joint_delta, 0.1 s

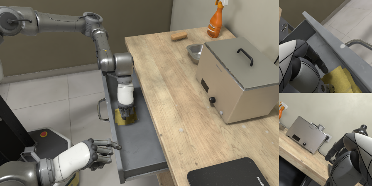R joints 74 46 -71 92 -128 8 -147, 690 67 957, 38 55 -74, 43 61 67, 43, tips 12 10 134, 16 91 136, 7 48 80, -11 43 71. L joints 20 68 -30 119 74 -55 -11, 552 331 772, 0 1 -100, -61 79 1, 15, tips 15 -29 134, 17 -73 135, 7 -47 79, -11 -43 71. Torso joints 636. Camera 906 -113 1494, -36 59 -72, 85 52 0

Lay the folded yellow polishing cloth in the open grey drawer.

Rt501500500i500500500m500499500r500500500 L494491490490496504490499t500499500i500500500m500500500r500500500
